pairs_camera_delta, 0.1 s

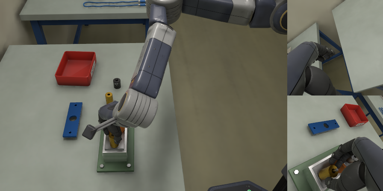R -86 109 794, 1 70 72, -55 -60 59, 26, tips 15 24 125, 24 66 125, 6 64 125, -10 43 56, -22 41 52. L 119 284 399, 1 70 71, 98 -13 12, 96, tips 15 12 123, 21 -106 124, 4 -106 125, -13 -107 122, -28 -104 102. Base. Camera 760, -1 -70 -71

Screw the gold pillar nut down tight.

R: position x=+0 y=+0 z=+0 rotation rx=-0.1 ry=-13.6 rz=-13.9 grip=+2 thumb thumb_x=+0 thumb_y=+0 thumb_z=+0 index index_x=+0 index_y=+1 index_z=+0 middle middle_x=+1 middle_y=+5 middle_z=+1 ring ring_x=+0 ring_y=-2 ring_z=+6 little little_x=+1 little_y=-2 little_z=+6 | L: position x=+0 y=+0 z=+0 | base forward=+0 left=+0 turn_left=+0.0
